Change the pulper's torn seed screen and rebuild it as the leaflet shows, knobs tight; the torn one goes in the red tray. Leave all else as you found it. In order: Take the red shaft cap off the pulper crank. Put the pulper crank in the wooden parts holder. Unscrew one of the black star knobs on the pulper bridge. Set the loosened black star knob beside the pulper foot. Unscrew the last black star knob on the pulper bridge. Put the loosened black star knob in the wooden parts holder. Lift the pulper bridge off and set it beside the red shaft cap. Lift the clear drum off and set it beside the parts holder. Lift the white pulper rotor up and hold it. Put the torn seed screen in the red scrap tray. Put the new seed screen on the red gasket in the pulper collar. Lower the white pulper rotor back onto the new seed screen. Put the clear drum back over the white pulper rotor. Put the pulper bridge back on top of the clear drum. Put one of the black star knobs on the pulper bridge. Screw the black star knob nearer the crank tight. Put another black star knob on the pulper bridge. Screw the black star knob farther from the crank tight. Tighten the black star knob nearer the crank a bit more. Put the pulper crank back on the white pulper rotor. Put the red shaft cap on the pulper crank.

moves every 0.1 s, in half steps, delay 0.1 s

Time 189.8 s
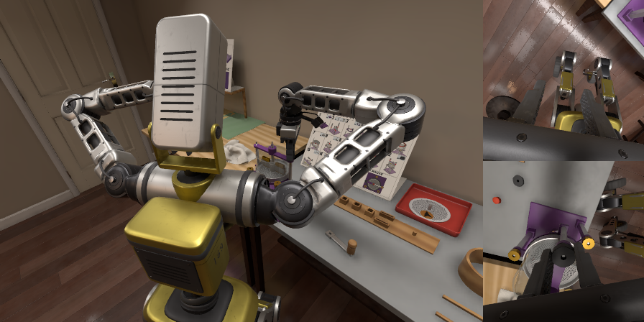C532 R526612425500600500458500409028e575557372 L435597422500600500594500465048e364555428

R497504501502610501500e490480492
R497504501502612501500
R498504499500612500500e488476493
R497504501500610500500
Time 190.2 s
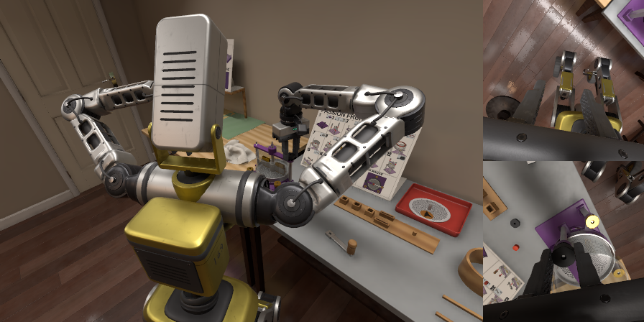C532 R526612425500600500409500459028e573553370 L435597422500600500594500465048e364555428

R497504501500610500500
R500504500500612500500e484474491
R500504500500612500500
R500504500500612500500e489484495
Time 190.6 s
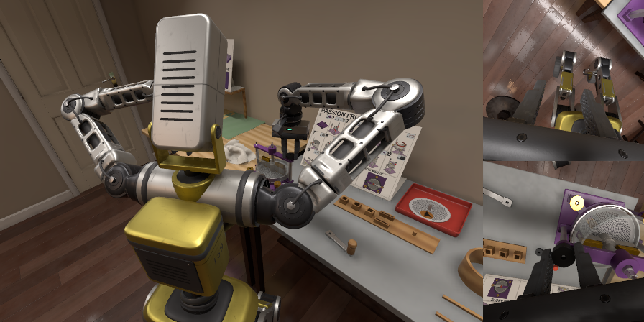C532 R526612425500600500412500547028e570548369 L435597422500600500594500465048e364555428

R500504500500610500500e494492498
R500504500500610500500e499502502
R500504500500612500500
R500504500500612500500
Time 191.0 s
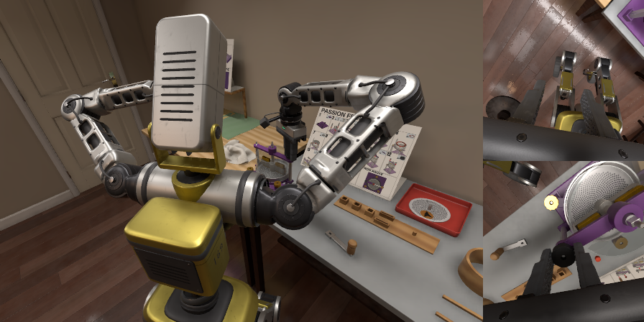C532 R526612425500600500474500597028e569546368 L435597422500600500594500465048e364555428

R500504500500604500500
R500504500500566500500
hold
hold
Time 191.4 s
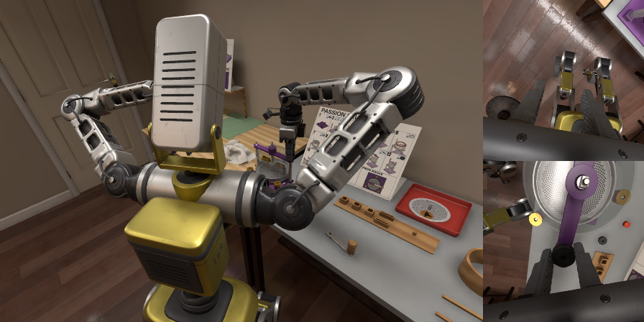C532 R526612425500600500541500591028e566543367 L435597422500600500594500465048e364555428

R500504500500502500500
hold
hold
R500504500500500500515
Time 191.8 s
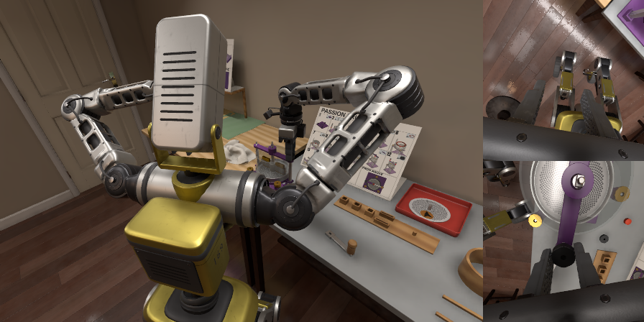C532 R526612425500600500543500590028e566542367 L435597422500600500594500465048e364555428

R500504500500500500509
hold
hold
R500500500500492500500
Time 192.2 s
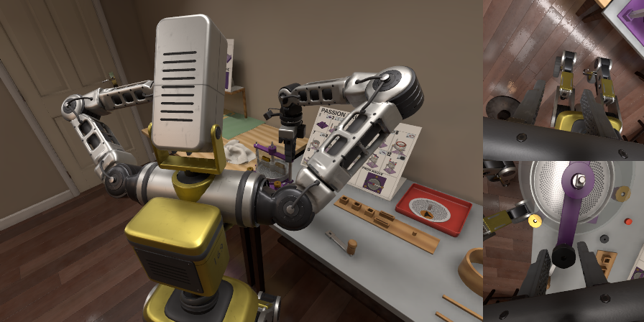C532 R526612425500600499543501590037e566543367 L435597422500600500594500465048e364555428

R500500500500454500500
R500500500500412500500
R500500500500392500500
R500500500500390500500
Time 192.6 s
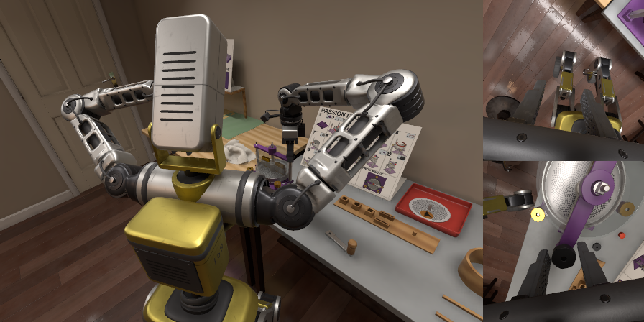C532 R526612425500600499511501599037e568545368 L435597422500600500594500465048e364555428

R500500500500388500500e515522506
R500500500500388500500
R500500500502388501500
R500500500500388500500
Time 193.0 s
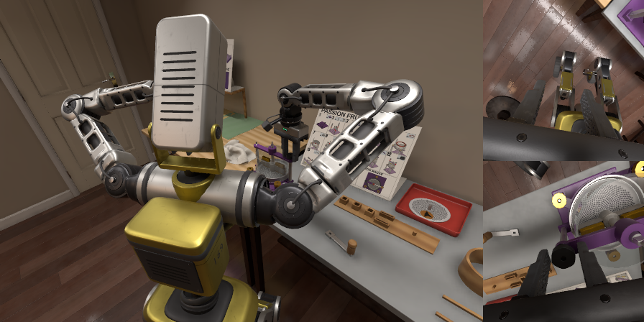C532 R526612425501600500434501575037e571551370 L435597422500600500594500465048e364555428

R500500500500388500500e508518506
R500500500500388500500
R500500500500388500500
R500500500500388500500e508518508
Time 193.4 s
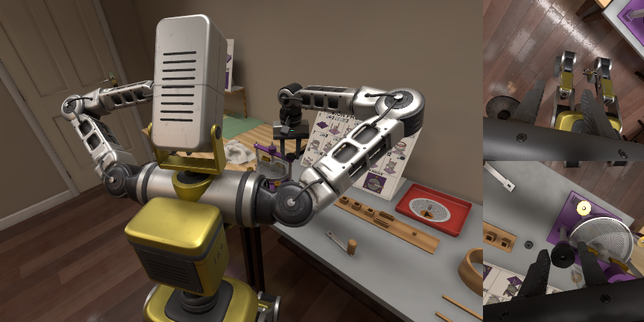C532 R526612425500600500400500501037e574556371 L435597422500600500594500465048e364555428

R500500500500388500500
R500500500500388500500
R500500500500388500500e506518507
R500500500500390500500
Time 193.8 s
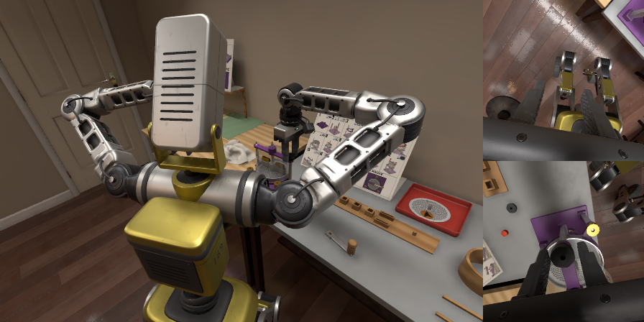C532 R526612425500600500432500426037e576560373 L435597422500600500594500465048e364555428

R500500500500388500500
R500500500500388500500e504516506
R500500500500388500500
R500500500500388500500
